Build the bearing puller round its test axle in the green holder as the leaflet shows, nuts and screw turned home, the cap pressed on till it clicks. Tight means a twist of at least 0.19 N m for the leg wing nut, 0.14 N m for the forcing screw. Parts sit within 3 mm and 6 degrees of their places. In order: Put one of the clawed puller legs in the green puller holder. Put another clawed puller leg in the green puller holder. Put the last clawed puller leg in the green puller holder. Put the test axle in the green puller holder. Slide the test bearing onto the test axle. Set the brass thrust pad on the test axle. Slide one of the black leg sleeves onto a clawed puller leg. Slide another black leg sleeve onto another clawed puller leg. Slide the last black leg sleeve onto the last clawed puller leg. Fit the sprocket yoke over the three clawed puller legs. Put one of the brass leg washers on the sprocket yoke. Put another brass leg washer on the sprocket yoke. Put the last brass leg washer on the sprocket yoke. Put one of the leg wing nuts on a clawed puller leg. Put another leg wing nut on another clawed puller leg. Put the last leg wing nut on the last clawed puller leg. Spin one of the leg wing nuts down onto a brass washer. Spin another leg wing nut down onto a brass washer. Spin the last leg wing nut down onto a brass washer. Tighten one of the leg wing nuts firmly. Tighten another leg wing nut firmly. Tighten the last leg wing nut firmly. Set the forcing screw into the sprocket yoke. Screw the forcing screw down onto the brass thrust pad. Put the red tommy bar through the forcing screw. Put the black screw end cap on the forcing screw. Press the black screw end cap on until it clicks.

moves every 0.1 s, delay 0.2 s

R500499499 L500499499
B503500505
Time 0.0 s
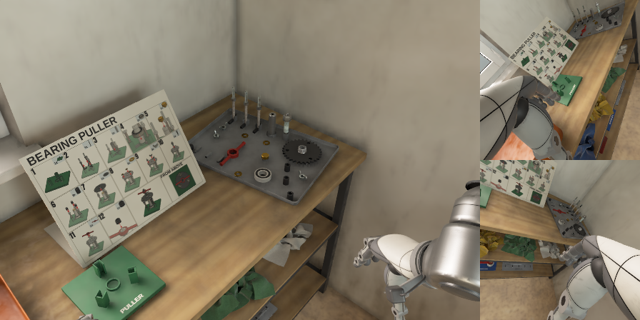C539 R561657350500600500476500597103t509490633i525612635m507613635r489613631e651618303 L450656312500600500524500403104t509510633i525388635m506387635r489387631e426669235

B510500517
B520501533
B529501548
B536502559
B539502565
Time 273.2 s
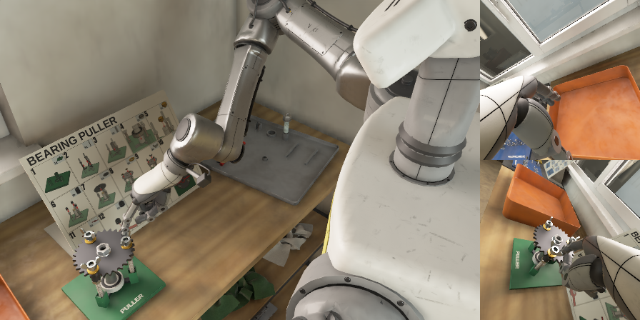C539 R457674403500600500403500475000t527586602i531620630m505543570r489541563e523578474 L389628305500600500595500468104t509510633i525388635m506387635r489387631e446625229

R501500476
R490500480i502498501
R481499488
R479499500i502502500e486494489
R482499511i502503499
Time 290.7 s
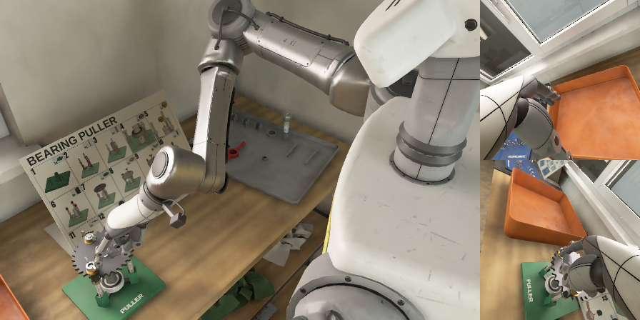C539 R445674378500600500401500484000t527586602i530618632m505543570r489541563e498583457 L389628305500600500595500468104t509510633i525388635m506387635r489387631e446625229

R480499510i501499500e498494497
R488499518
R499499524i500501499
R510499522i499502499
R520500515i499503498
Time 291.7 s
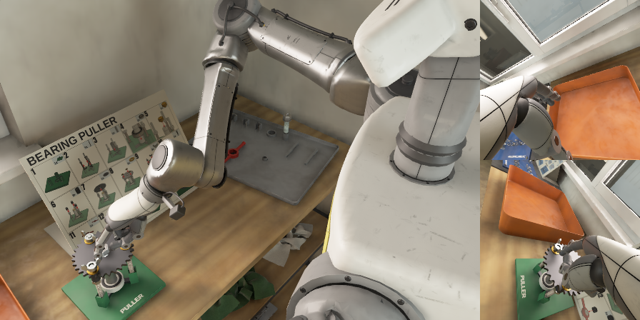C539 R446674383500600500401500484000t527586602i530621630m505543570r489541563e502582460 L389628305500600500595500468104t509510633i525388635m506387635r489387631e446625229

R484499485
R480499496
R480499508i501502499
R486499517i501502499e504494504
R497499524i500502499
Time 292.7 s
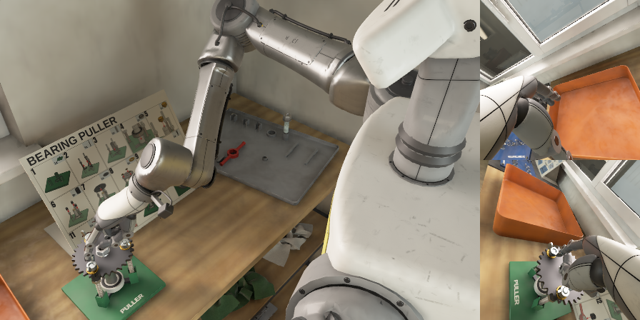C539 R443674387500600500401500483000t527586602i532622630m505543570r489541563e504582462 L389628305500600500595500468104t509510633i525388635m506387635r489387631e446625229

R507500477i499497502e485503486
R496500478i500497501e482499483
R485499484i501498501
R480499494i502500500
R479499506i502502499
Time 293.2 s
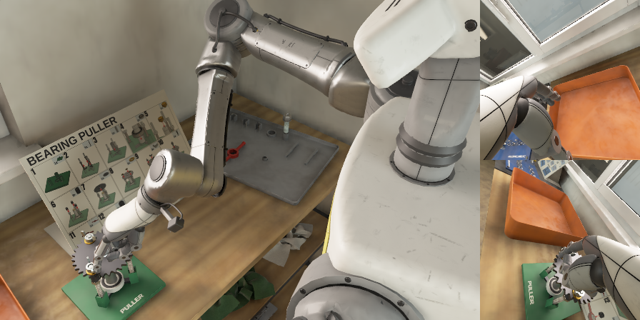C539 R443675377500600500401500484000t527586602i530615632m505543570r489541563e497583456 L389628305500600500595500468104t509510633i525388635m506387635r489387631e446625229

R485499516
R495499523
R506499522i499503499e513496513
R517499517i499502499
R522499508i498501500
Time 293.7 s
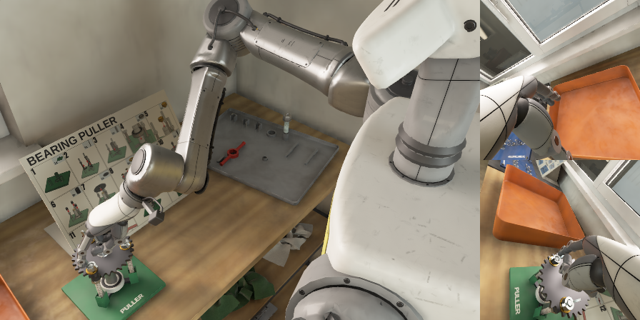C539 R438675385500600500401500483000t527586602i533619631m505543570r489541563e500582459 L389628305500600500595500468104t509510633i525388635m506387635r489387631e446625229

R523500496
R518500486i499498501
R509500479i500497501
R498500478i501497501e483501484
R487500482e482498481
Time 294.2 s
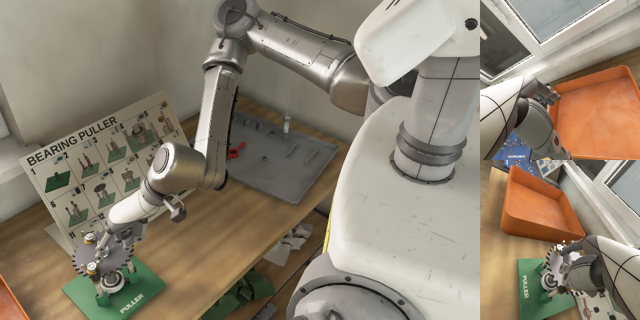C539 R447675382500600500401500484000t527586602i529619631m505543570r489541563e502584460 L389628305500600500595500468104t509510633i525388635m506387635r489387631e446625229

R481499491i502500500
R479499503
R484498515i501502499
R493499522i501503499
R504499523i500503499
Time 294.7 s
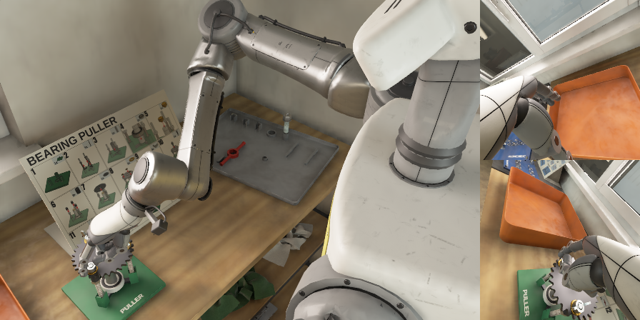C539 R437675379501600500401501483000t527586602i532616632m505543570r489541563e497583455 L389628305500600500595500468104t509510633i525388635m506387635r489387631e446625229

R515499519
R521500509i498500500e511499511
R523500498i498498501
R519500489
R512500486i499496502
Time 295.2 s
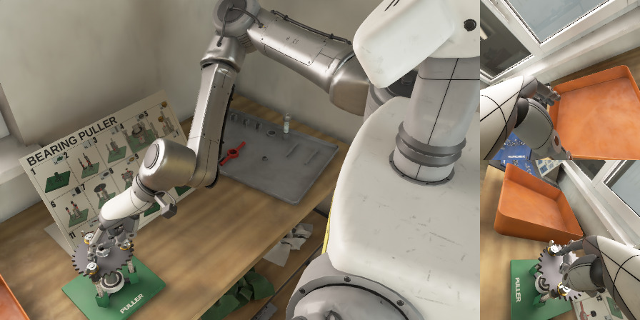C539 R444675386500600500401500484000t527586602i531622630m505543570r489541563e503583462 L389628305500600500595500468104t509510633i525388635m506387635r489387631e446625229

R506497488i501495502
R504493493
R503486497i503497501
R503477498i503497500
R503478498i504499500
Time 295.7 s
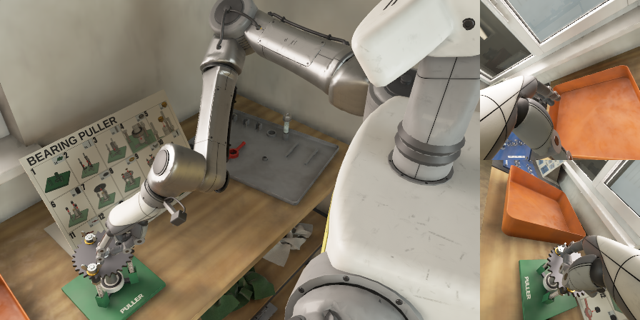C539 R447673382500600500401500485000t527586602i527617632m505543570r489541563e502582460 L389628305500600500595499468104t509510633i525388635m506387635r489387631e446625229

R501488499i503501500
Ri502502500
hold
hold
hold
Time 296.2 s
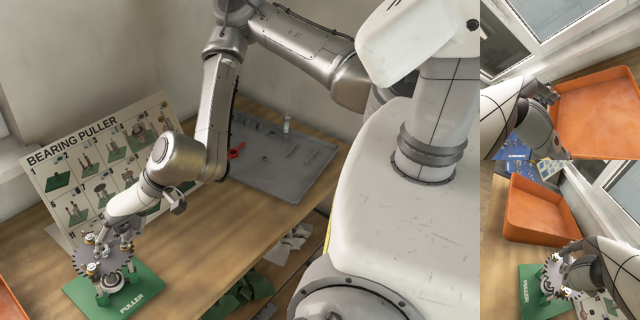C539 R447667381500600500401500483000t527586602i532618631m505543570r489541563e503577460 L389628305500600500595499468104t509510633i525388635m506387635r489387631e446625229

Ri499500500
Rt498493509i497500501m501500499
Rt493471526i493498502m501501502r500500501
Rt487442533i490495502m501502505r500501504
Rt484418522i491494502m501504508r500502507
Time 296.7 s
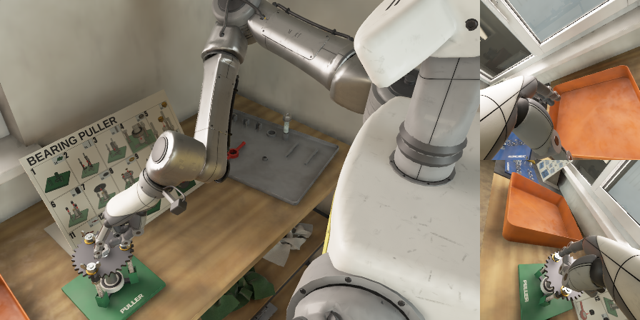C539 R447667381500600500401500483000t525578612i528619632m506543570r489541564e503577460 L389628305500600500595500468104t509510633i525388635m506387635r489387631e446625229

Rt489441509i492496501m500503507r500502506
Rt494460497m500502505r500502504
Rt497483496
hold
R500499500500499500500t500501500i500498501
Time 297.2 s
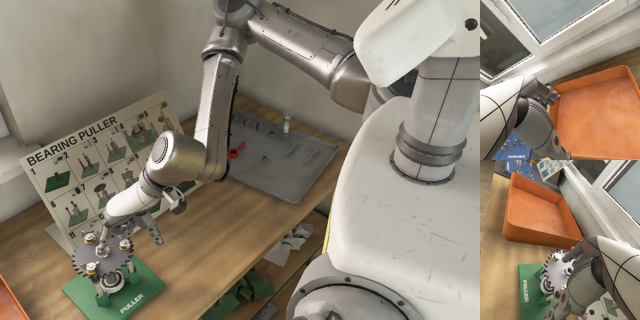C539 R447667382500600500401500483070t509494634i517613634m506547580r489544571e503577460 L389628305500600500595500468104t509510633i525388635m506387635r489387631e446625229

R494499499500493500500t501506501i500495502e498495496
R488500497500486501500t502510501i500492501e497492495
R485500496500484501500t502511500i500490500e497493496
R485500496500483500500t502510500i500492499
R485500496500483500500t502510500
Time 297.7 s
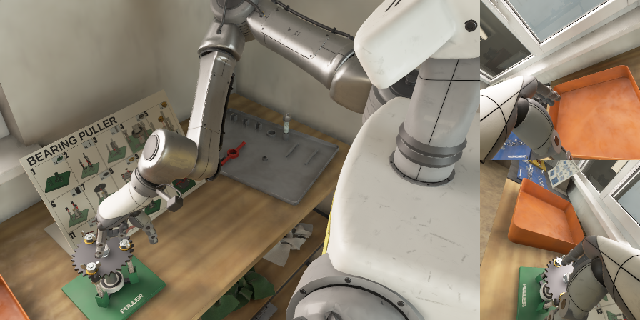C539 R442667380500600500406500467057t511501634i516603637m507547580r489544571e502574459 L389628305500600500595500468104t509510633i525388635m506387635r489387631e446625229

R485500496500483500500t502510500i500495499
R485500496500483500500t502511500i500493500
R485500495499483501500t502510500i500490500
R486500496499484501500t502509500i500490500
R486500496500484500500t501508500i499489500
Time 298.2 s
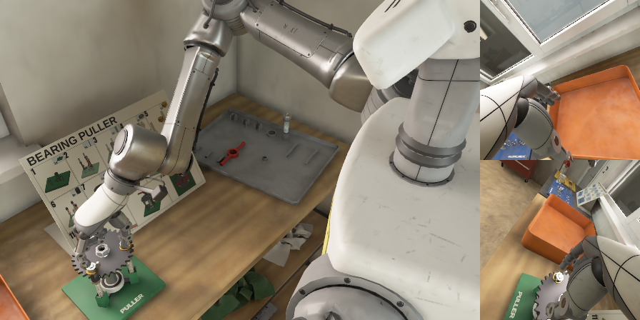C539 R433668377500600501421500438036t513517634i517591635m507547580r489544571e497569452 L389628305500600500595500468104t509510633i525388635m506387635r489387631e446625229

R485499496500484500500t501506500i500489500
R486499496500485500500t499496500i500499500
R492499498500491500500t500502499i501495499m500500498r500500498
Rt500499500i500498500m500500501r500499500
R502499502t501503500i500496500m500500501
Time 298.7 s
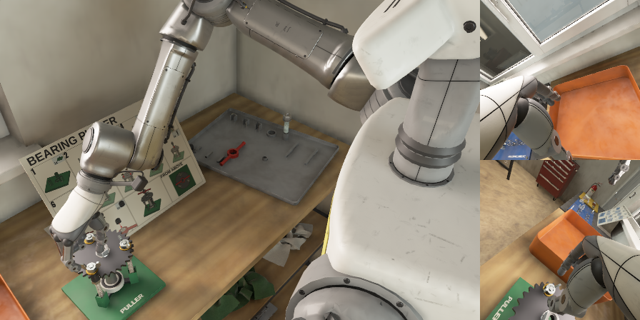C539 R425668375500600501441500419025t514522634i517580635m507547580r489544571e490560439 L389628305500600500595500468104t509510633i525388635m506387635r489387631e446625229

Rt500502501i499498501m500500501r500500501
Rt500502500i500499500
Rt500507499i500494499m500500497r500501498
Rt500501500i500499500m500500501r500500501
Rt500504499i500496499m500500499r500500499
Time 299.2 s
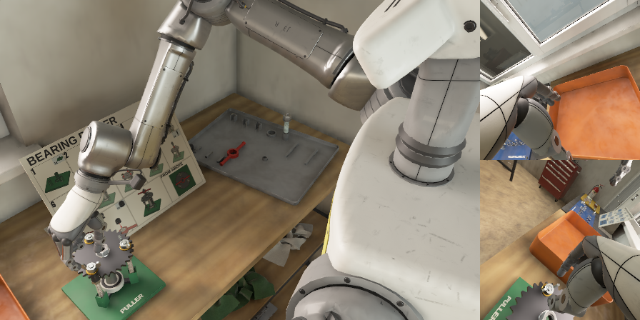C539 R425668375500600500441500420018t515527634i517576635m507547579r489544571e490560439 L389628305500600500595500468104t509510633i525388635m506387635r489387631e446625229

R502499500t500498501i500501501m500500502r500500501
hold
Rm500500501
Rt500499500
R501502500500501501500
R502507501499503501500
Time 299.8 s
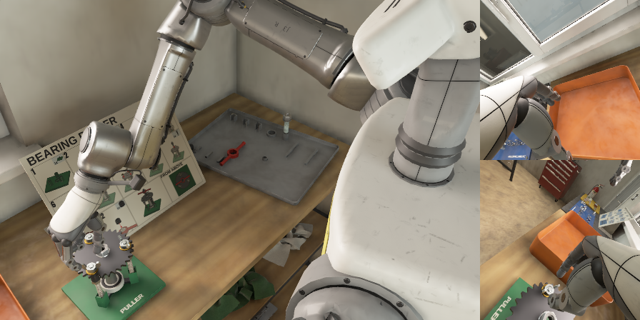C539 R425668375500600500441500420018t515527635i517575636m507547580r489544571e490560439 L389628305500600500595500468104t509510633i525388635m506387635r489387631e446625229

R502510502499505500500
R502511502500505500500
R502510500500505500500
R502508500500504500500
R502505500500503501500
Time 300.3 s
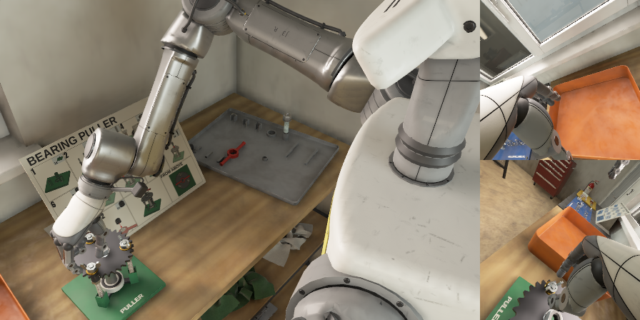C539 R426673376500600500435500424018t515526634i517575636m507547580r489544571e491568444 L389628305500600500595500468104t509510633i525388635m506387635r489387631e446625229

hold
R502500501
hold
hold
Rt501504500i500495500
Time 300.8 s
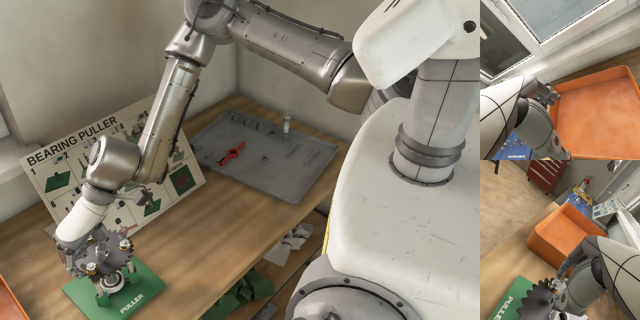C539 R426675375499600500432499426018t515526634i517575636m507547580r489544571e491572446 L389628305500600500595500468104t509510633i525388635m506387635r489387631e446625229

Rt501507500i500491500
Rt502510500
Rt501504500i500493499
Rt501504500i500497499
Rt500503499i501494498
